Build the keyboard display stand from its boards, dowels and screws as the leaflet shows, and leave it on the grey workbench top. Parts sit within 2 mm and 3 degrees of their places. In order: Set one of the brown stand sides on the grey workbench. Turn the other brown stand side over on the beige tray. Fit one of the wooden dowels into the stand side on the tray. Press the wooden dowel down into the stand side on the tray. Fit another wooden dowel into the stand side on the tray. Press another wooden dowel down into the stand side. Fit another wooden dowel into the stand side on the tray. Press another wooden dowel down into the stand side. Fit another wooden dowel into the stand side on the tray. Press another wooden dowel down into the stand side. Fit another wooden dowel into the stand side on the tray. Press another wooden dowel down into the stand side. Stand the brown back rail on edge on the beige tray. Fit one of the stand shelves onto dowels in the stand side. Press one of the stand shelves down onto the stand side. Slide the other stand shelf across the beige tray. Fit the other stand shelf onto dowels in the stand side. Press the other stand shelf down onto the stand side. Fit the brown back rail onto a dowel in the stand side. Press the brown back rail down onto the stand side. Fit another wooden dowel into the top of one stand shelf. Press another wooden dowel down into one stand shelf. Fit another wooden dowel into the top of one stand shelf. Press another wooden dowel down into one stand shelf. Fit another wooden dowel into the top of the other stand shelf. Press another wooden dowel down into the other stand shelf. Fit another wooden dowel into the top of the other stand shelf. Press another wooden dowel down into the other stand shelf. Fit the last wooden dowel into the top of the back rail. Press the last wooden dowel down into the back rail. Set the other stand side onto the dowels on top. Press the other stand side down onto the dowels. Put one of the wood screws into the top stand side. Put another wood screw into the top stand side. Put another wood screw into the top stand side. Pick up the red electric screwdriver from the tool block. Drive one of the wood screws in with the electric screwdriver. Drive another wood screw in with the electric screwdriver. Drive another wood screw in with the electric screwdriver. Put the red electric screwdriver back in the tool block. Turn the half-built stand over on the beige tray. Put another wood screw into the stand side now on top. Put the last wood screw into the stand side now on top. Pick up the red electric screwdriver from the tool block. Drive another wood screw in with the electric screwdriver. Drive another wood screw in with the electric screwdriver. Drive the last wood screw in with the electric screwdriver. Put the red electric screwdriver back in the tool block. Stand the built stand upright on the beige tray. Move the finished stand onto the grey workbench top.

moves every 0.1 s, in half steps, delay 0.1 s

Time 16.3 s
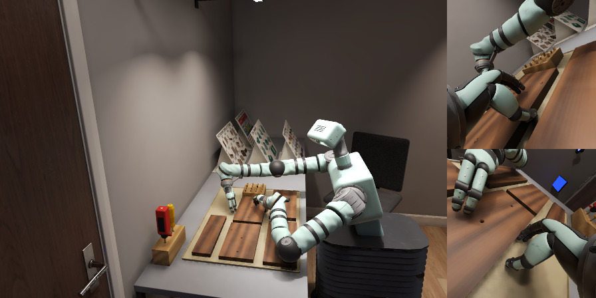C518 R507704622525597500492502400047t512508605i518564605m503571605e567665657 L541702618496586551560543432046t514491604i517432605m503432605e557687507

Ri507516500
Ri507516499 Lt486476495
Ri508514499
hold
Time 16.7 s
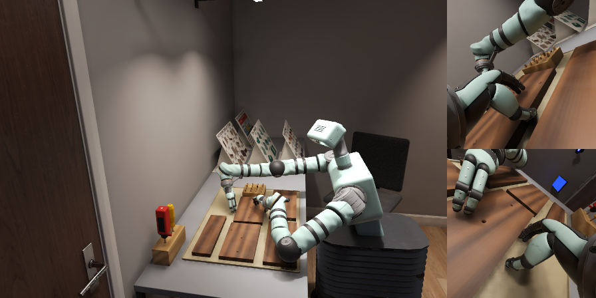C518 R507704622525597500492502400052t512508605i516575605m503571605e567665657 L540702618496586551560543432043t514488604i517432605m503432605e557687507

hold
Ri509501500 Lt486482495
Ri509496501 Lt486484495
Rt502499500i509493501 Lt486485496
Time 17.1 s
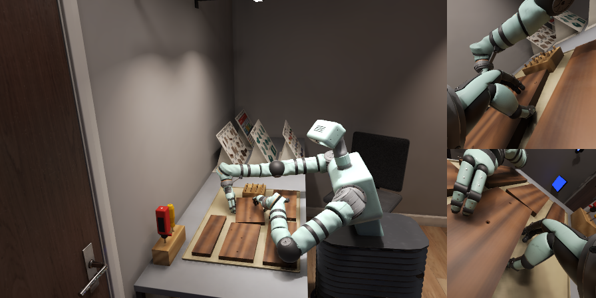C518 R507705622525597500491502400055t511509605i516583604m504570605e567665657 L540702618496586551560543432040t514485604i517432605m503432605e557688507

Ri509491501 Lt486486496
R515498500t503499500i509488501 Lt486487496
Ri509486501 Lt486487496
Ri508485501 Lt486488496
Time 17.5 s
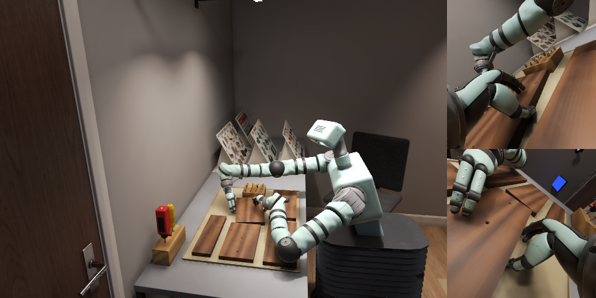C518 R507704621525597500491502400055t512507605i516581604m503570605e567666658 L540702618495586551560543432040t514485605i517432605m503432605e557688507

Rt503500500i508484501 Lt486489496
Ri508483500 Lt486490496
Ri508483500 Lt486490497
R512498501i507483500 L499498498t485490497
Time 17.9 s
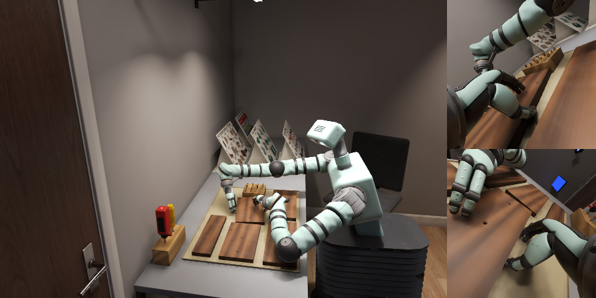C518 R507704621525597500491502400053t514507605i517575605m503571605e567666658 L540702618495586551560543433042t515487604i517432605m503432605e557688507

R512498503t499501500i506484499 L507498498t484490497
R510498503 L511496499499500504500t484491497
R508498502500496500500 L512496501499498504500t486492497
R508498502500500500500t499500500i503496500 L508496507499494502500t489494497
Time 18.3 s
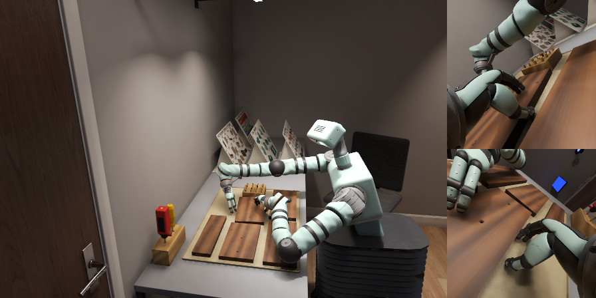C518 R506704622525597500492502400046t514508605i521561604m503571605e567663655 L542702618494586551560544433041t510485604i517432605m503432605e557689507

R508498500i503502501 L502498501500500500500t492494498
Ri502505501 Lt495495498
Ri502507501 L498498499500500500500t496495499
Ri502510501 Lt497496499
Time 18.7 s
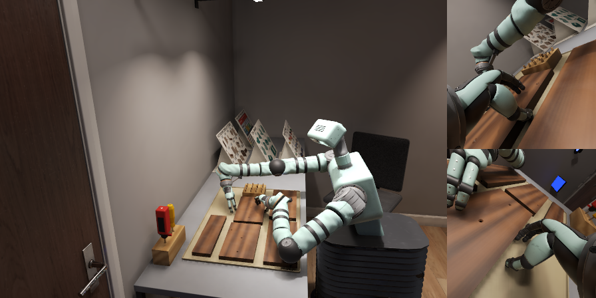C518 R506704622525597499491502400045t513508605i522559604m503571605e566662654 L543702618493586551560544433042t506487603i517432605m503432605e558689507

Ri501512501 Lt498496500
Ri501513501 Lt499496500
Ri501513501 L499496498t500497500
Ri501512500 Lt501497500
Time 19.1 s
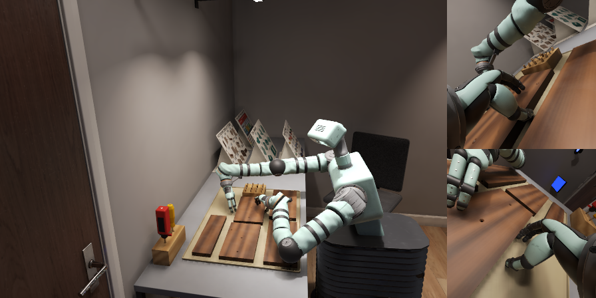C518 R506705622525597499491501400048t513508605i521566605m503571605e566662654 L543702618493586550560544433042t507487604i517432605m503432605e558689507

Ri500510499 Lt502498500e488470497
Ri499508499 L500496500t502498500e481446494
Ri498504499 Lt502499500e481440494
Ri498498500m500501500 Lt502499500e487452496
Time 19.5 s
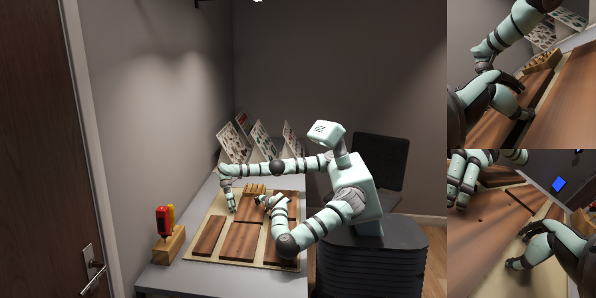C518 R506704622526597500492502400053t513508605i519577605m503570605e566662653 L542702618493586551560544433043t511487604i517432605m503432605e554680506

Ri498494501
Lt501500500
Lt501501500
Ri500498500 Lt501502500
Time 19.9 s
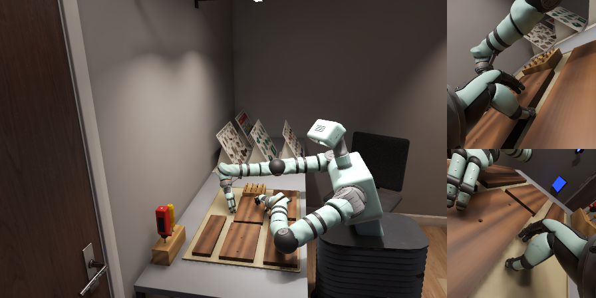C518 R506704622526597500492502400051t513508605i518571606m504571605e566661653 L542702618493586551560544433043t512488604i517432605m503432605e554677506

hold
R511496505500506500500 L506498502
R513496512500516500500 L510496501
R513498514500518500500 L510498507
R511498512500516500500 L507500512
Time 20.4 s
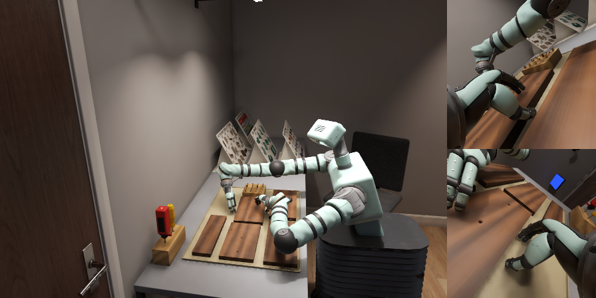C518 R507704623525597498485503401050t513508605i518571606m504571605e568669663 L543701618493586551560544433044t513489604i517432605m503432605e554678507

R510500507498512499500 L504500514500498500500
R508500507498510499500 L506500516
R512498503500508500500 L501500513
R516498501 L491498508
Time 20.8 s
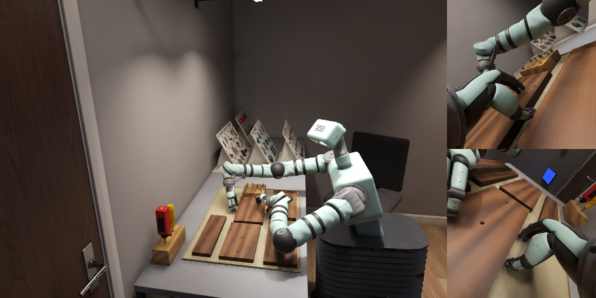C518 R508704624525597496476502403051t513508605i518571606m504571605e570673669 L544702621493586551561544434044t513489604i517432605m503432605e553680510

R519498499 L486498504
R520498497 L487498502t500501500
R518498497 L489500503t498499500
Rt504499500i502499500 Lt495497500
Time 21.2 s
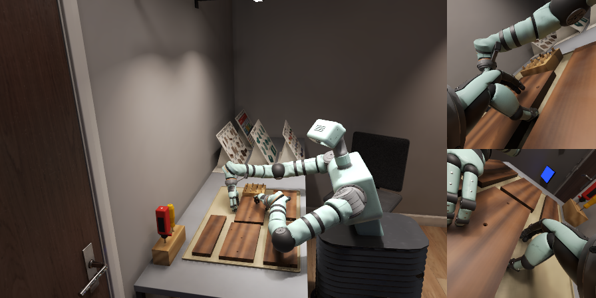C518 R510704624525597496474502403050t510509604i515571605m504571605e571675672 L542702622494586551561544434048t517493604i517432605m503432605e552679510

Rt506499500 L498500501t492494500
Rt507499500 Lt491492500
Rt508499501i504498500 Lt490491500
Lt489490500
